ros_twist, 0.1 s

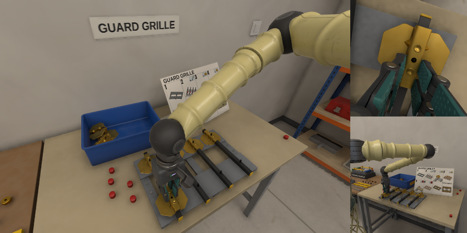R 494 -325 64, 0 0 -100, 62 79 0, 20. Base. Camera 374 -73 555, 30 -75 -58, -92 -38 1

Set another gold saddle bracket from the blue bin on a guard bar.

twist: {linear: {x: -0.002, y: 0.002, z: -0.015}, angular: {x: 0.00, y: 0.00, z: 0.00}}
gripper: {position: 0.000}
cmd_vel: {linear: {x: 0.000, y: 0.000}, angular: {z: 0.00}}
